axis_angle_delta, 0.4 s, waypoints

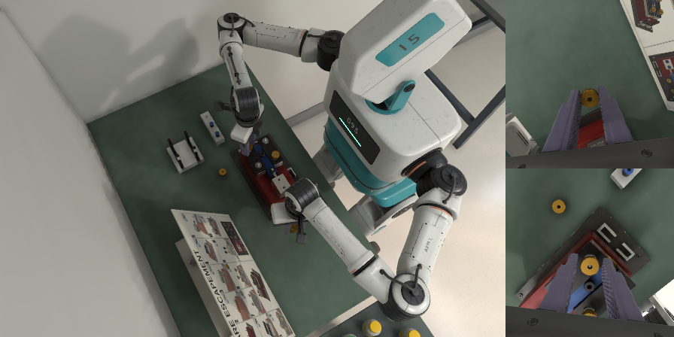R 359 -190 951, 0 0 -100, -80 -59 0, 34. L 379 116 978, 0 0 -100, 94 -34 0, 25. Base. Camera 632 372 2118, -19 -38 -91, -88 48 -1

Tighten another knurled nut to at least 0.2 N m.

right position: 0.0 0.0 -0.1; rotation: 0.00 0.00 1.00 46.5
left position: 0.0 0.0 0.0; gripper: 0.0
base: 0.0 0.0 0.0
